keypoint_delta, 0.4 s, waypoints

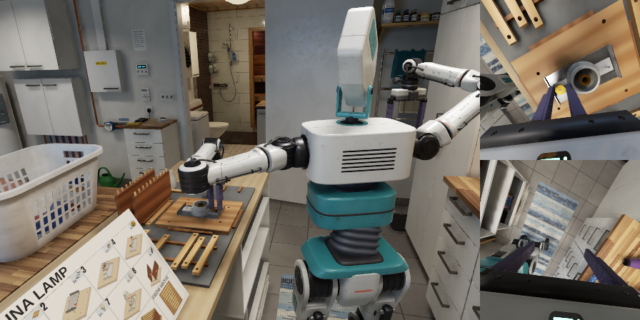R 709 328 1317, 0 100 0, 100 0 9, 128. L -118 584 1113, 0 100 0, -84 0 54, 31. Base. Camera 647, -1 33 94, 100 3 0

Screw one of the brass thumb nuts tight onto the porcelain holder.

R500499500 L499500500495500456505500545 B500500500
